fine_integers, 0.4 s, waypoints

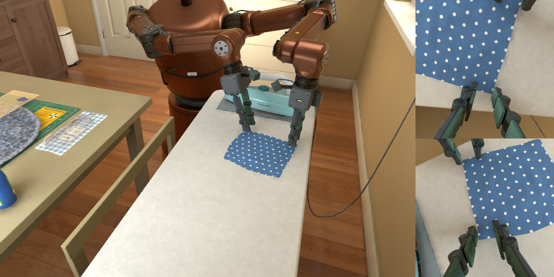R 632 411 745, 6 34 -94, 98 -17 0, 30. L 663 570 742, 0 0 -100, -98 17 0, 29. Camera 1494 565 1302, -77 -27 -59, -33 94 0
63231,41098,74536,-22147,-18572,-3939,3017,66312,56978,74245,-20183,24071,-95,2943

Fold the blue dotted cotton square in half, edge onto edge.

63209,41251,72558,-22137,-18578,-3936,3017,66496,57094,72065,-20219,24117,75,2945
